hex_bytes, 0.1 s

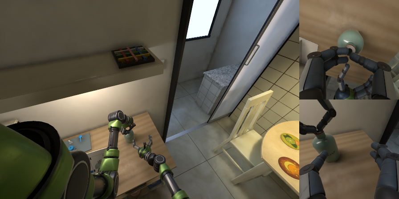R -58 863 438, -22 31 93, 97 0 23, 105, tips 0 -62 146, 12 61 147, -12 61 147. L -162 835 488, -5 100 -4, 79 7 62, 1, tips 0 9 129, 12 -9 131, -12 -8 130. Base. Camera 970, 0 71 71, 100 0 0

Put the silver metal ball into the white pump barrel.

800800800800800800295800800800800800800800800800800800800800800800EB98008158008008008008007EC800800800800
